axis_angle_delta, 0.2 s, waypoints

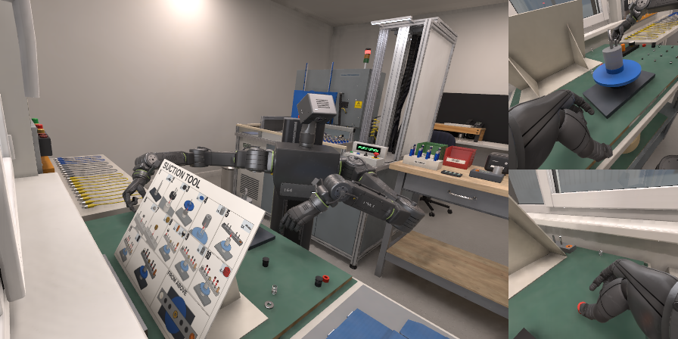R 366 -602 861, 39 51 -76, 79 -61 0, 15, tips 13 21 105, 13 58 105, 5 37 62, -8 34 55, -18 33 50. L 409 -74 867, -34 -19 -92, -50 87 0, 38, tips 13 -5 105, 13 -73 105, 5 -37 62, -9 -34 55, -18 -32 50. Base. Camera 1202 -182 1273, -96 -3 -27, -5 100 8

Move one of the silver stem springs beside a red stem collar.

right position: -0.1 -0.1 1.9; rotation: 0.69 -0.43 0.58 0.1; gripper: 1.5; thumb: 0.0 0.0 0.0; index: 0.0 0.0 0.0; middle: 0.0 0.0 0.0; ring: 0.0 0.0 -0.1; little: 0.0 0.0 0.0
left position: 0.0 0.0 0.0; gripper: 3.8; thumb: 0.0 0.0 0.0; middle: 0.0 0.0 0.0; ring: 0.0 0.0 0.0; little: 0.0 0.0 0.0
base: 0.0 0.0 0.0
